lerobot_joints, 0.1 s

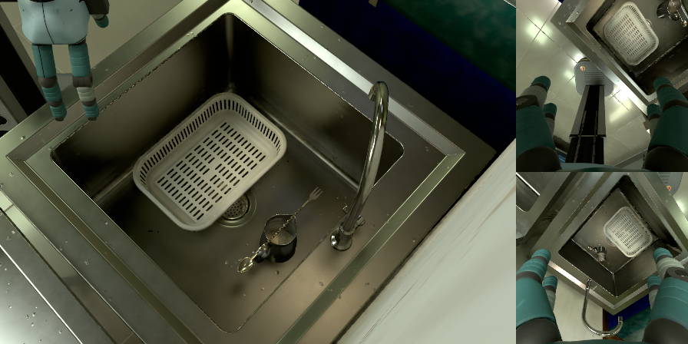R joints 24 133 -22 113 -51 83 93, 328 -453 704, 0 0 -100, 0 100 0, 112, tips 19 -66 131, 19 66 131, -19 66 131, -19 -66 131. L joints 109 1 -86 81 -71 97 -9, 404 -80 691, 0 0 -100, 0 -100 0, 112, tips 19 66 131, 19 -66 131, -19 -66 131, -19 66 131. Torso joints 796. Camera 516 -862 1263, 3 42 -91, 100 -3 2
{"right_j1.pos": 24.2, "right_j2.pos": 132.8, "right_j3.pos": -21.9, "right_j4.pos": 112.7, "right_j5.pos": -51.2, "right_j6.pos": 83.1, "right_j7.pos": 92.8, "right_grip.pos": 100, "right_thumb_x.pos": 18.6, "right_thumb_y.pos": -65.8, "right_thumb_z.pos": 131.2, "right_index_x.pos": 18.6, "right_index_y.pos": 65.7, "right_index_z.pos": 131.2, "right_middle_x.pos": -18.6, "right_middle_y.pos": 65.7, "right_middle_z.pos": 131.2, "right_ring_x.pos": -18.6, "right_ring_y.pos": -65.7, "right_ring_z.pos": 131.2, "left_j1.pos": 109.4, "left_j2.pos": 1.4, "left_j3.pos": -85.9, "left_j4.pos": 80.5, "left_j5.pos": -71.5, "left_j6.pos": 97.5, "left_j7.pos": -8.9, "left_grip.pos": 100, "left_thumb_x.pos": 18.6, "left_thumb_y.pos": 66.1, "left_thumb_z.pos": 131.0, "left_index_x.pos": 18.6, "left_index_y.pos": -66.2, "left_index_z.pos": 131.0, "left_middle_x.pos": -18.6, "left_middle_y.pos": -66.2, "left_middle_z.pos": 131.0, "left_ring_x.pos": -18.6, "left_ring_y.pos": 66.2, "left_ring_z.pos": 131.0, "t1.pos": 795.5}

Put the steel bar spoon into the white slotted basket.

{"right_j1.pos": 24.3, "right_j2.pos": 132.7, "right_j3.pos": -22.5, "right_j4.pos": 113.2, "right_j5.pos": -51.5, "right_j6.pos": 82.6, "right_j7.pos": 92.9, "right_grip.pos": 100, "right_thumb_x.pos": 18.6, "right_thumb_y.pos": -65.8, "right_thumb_z.pos": 131.2, "right_index_x.pos": 18.6, "right_index_y.pos": 65.7, "right_index_z.pos": 131.2, "right_middle_x.pos": -18.6, "right_middle_y.pos": 65.7, "right_middle_z.pos": 131.2, "right_ring_x.pos": -18.6, "right_ring_y.pos": -65.7, "right_ring_z.pos": 131.2, "left_j1.pos": 109.1, "left_j2.pos": 1.6, "left_j3.pos": -86.1, "left_j4.pos": 80.8, "left_j5.pos": -71.7, "left_j6.pos": 97.1, "left_j7.pos": -8.9, "left_grip.pos": 100, "left_thumb_x.pos": 18.6, "left_thumb_y.pos": 66.1, "left_thumb_z.pos": 131.0, "left_index_x.pos": 18.6, "left_index_y.pos": -66.2, "left_index_z.pos": 131.0, "left_middle_x.pos": -18.6, "left_middle_y.pos": -66.2, "left_middle_z.pos": 131.0, "left_ring_x.pos": -18.6, "left_ring_y.pos": 66.2, "left_ring_z.pos": 131.0, "t1.pos": 771.2}
